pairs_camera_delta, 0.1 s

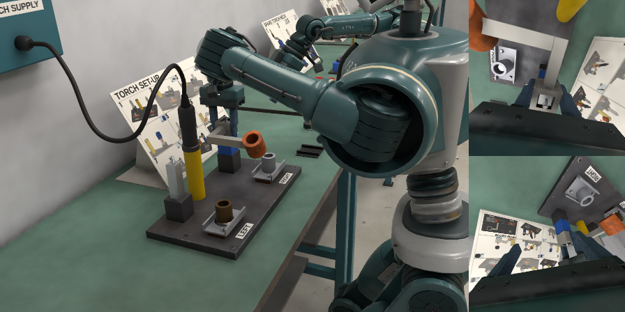R 94 -180 1286, -54 82 20, 26 39 -88, 108. L -26 -72 1228, 7 90 42, -89 -13 43, 45. Base. Camera 1460, -7 -90 -42

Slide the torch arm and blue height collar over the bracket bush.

R: position x=+0 y=+0 z=+0 | L: position x=+1 y=+4 z=+1 rotation rx=-0.4 ry=+0.0 rz=-0.2 grip=-10 | base forward=+0 left=+0 turn_left=+0.0
